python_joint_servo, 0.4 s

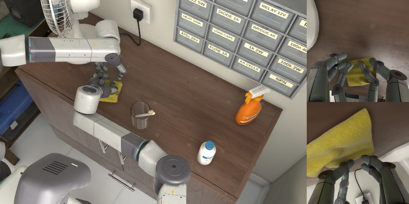R joints 80 -18 -98 68 21 -69 14, 623 308 821, 70 25 -66, -8 96 27, 15, tips 0 -17 145, 12 16 147, -12 14 146. L joints 117 47 -116 96 98 -77 143, 652 307 839, -3 3 -100, 13 -99 -4, 52, tips 0 35 146, 12 -33 147, -12 -35 147. Torso joints 169. Camera 118 -215 1950, 41 25 -88, 53 -85 1
right.servo_j([1.396, -0.312, -1.705, 1.181, 0.367, -1.200, 0.241])
right.gripper.move(0.015)
right.move_thumb(0.000, -0.017, 0.145)
right.move_index(0.012, 0.016, 0.147)
right.move_middle(-0.012, 0.014, 0.146)
left.servo_j([2.047, 0.818, -2.016, 1.674, 1.710, -1.338, 2.501])
left.gripper.move(0.052)
left.move_thumb(0.000, 0.035, 0.146)
left.move_index(0.012, -0.033, 0.147)
left.move_middle(-0.012, -0.035, 0.147)
torso.move(0.169)

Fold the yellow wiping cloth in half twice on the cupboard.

right.servo_j([1.411, -0.270, -1.698, 1.277, 0.374, -1.240, 0.216])
right.gripper.move(0.051)
right.move_thumb(0.000, -0.036, 0.146)
right.move_index(0.012, 0.032, 0.147)
right.move_middle(-0.012, 0.037, 0.146)
left.servo_j([2.060, 0.863, -2.040, 1.758, 1.680, -1.294, 2.584])
left.gripper.move(0.051)
left.move_index(0.012, -0.034, 0.147)
left.move_middle(-0.012, -0.033, 0.147)
